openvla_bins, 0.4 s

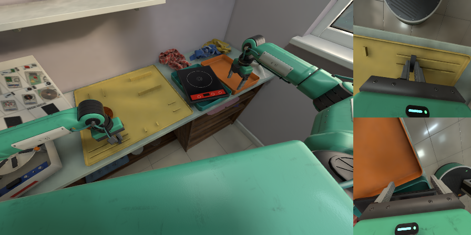R 349 -217 714, 0 55 83, 26 81 -53, 100. L -282 101 566, 0 55 83, -86 42 -28, 13. Base. Camera 1361, 0 -55 -83

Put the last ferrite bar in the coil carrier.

128 128 128 128 128 128 232 107 113 102 128 127 127 0 128 128 128
